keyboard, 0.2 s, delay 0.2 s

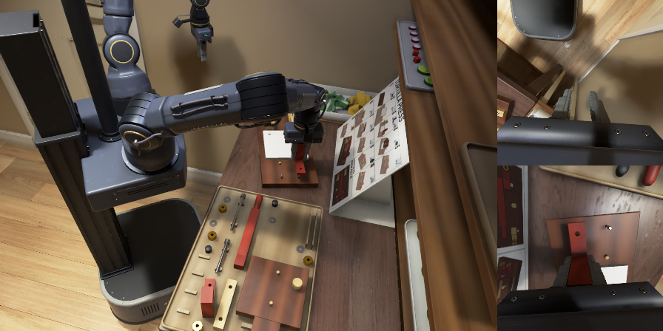R 187 763 829, 0 100 0, -100 0 -4, 26. L -158 665 1285, 0 100 -1, -39 1 92, 30. Base. Camera 1601, 2 70 71, 100 -3 0

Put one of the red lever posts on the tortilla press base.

R> f2 s1 x25
